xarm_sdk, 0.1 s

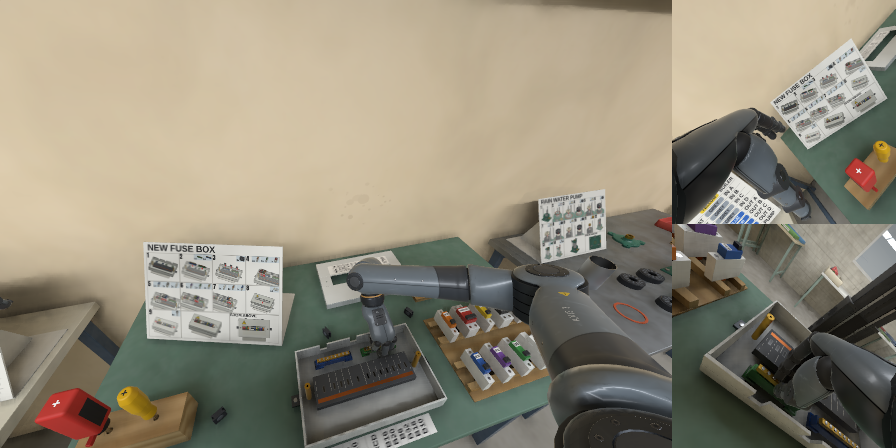R 430 -228 879, 2 4 -100, -100 -4 -2, 2, tips 16 37 123, 24 56 124, 6 55 125, -13 42 57. L 431 466 1223, 0 0 -100, -97 26 0, 96, tips 17 13 122, 29 -106 123, 6 -107 125, -18 -107 121. Base. Head -14 34. Camera 136 -22 1526, 80 -20 -56, -25 -97 0
right.set_servo_cartesian([430.1, -228.0, 878.9, -179.0, 2.1, -87.6])
right.set_gripper_position(13)
right.move_thumb(16.2, 37.3, 123.0)
right.move_index(24.3, 55.8, 124.1)
right.move_middle(5.6, 54.9, 124.6)
right.move_ring(-13.5, 42.4, 57.5)
left.set_servo_cartesian([430.5, 465.6, 1223.3, 179.9, 0.1, -104.9])
left.set_gripper_position(850)
left.move_thumb(16.9, 12.7, 121.9)
left.move_index(29.1, -106.0, 123.5)
left.move_middle(5.6, -107.0, 124.6)
left.move_ring(-18.0, -107.0, 121.0)
base.move(0.0, 0.0, 0.0)
head.move(-14.4, 34.3)

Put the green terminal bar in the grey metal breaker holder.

right.set_servo_cartesian([430.1, -227.9, 875.3, -179.0, 2.2, -87.3])
right.set_gripper_position(0)
right.move_thumb(20.3, 65.8, 109.5)
right.move_index(23.3, 42.0, 118.2)
right.move_middle(5.6, 37.9, 113.6)
right.move_ring(-13.5, 42.4, 57.0)
left.set_servo_cartesian([430.6, 465.7, 1223.2, 179.9, 0.1, -104.9])
left.move_thumb(16.8, 12.6, 122.0)
left.move_middle(5.6, -106.9, 124.6)
